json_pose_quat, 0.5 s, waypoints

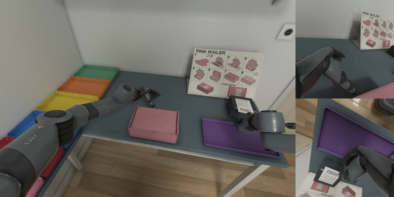R 658 -401 873, 94 -24 -25, -21 18 -96, 28, tips 17 25 124, 26 69 125, 6 69 125, -15 70 121. L 749 57 841, -2 -71 -71, -100 3 0, 96, tips 17 11 123, 29 -105 124, 6 -105 125, -18 -105 121. Base. Head 9 41. Camera 133 13 1403, 74 11 -66, 15 -99 0
{"right": {"position": [0.658, -0.401, 0.873], "rotation": [0.401, -0.446, 0.654, -0.461], "gripper": 0.028, "thumb": [0.017, 0.025, 0.124], "index": [0.026, 0.069, 0.125], "middle": [0.006, 0.069, 0.125], "ring": [-0.015, 0.070, 0.121]}, "left": {"position": [0.749, 0.057, 0.841], "rotation": [0.275, 0.644, -0.662, 0.266], "gripper": 0.096, "thumb": [0.017, 0.011, 0.123], "index": [0.029, -0.105, 0.124], "middle": [0.006, -0.105, 0.125], "ring": [-0.018, -0.105, 0.121]}, "base": [0.000, 0.000, 0.000], "head": [0.150, 0.720]}

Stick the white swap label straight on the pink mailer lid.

{"right": {"position": [0.664, -0.422, 0.867], "rotation": [0.402, -0.515, 0.596, -0.467], "index": [0.025, 0.069, 0.125]}, "left": {"thumb": [0.017, 0.011, 0.122], "ring": [-0.017, -0.105, 0.121]}, "head": [0.151, 0.720]}
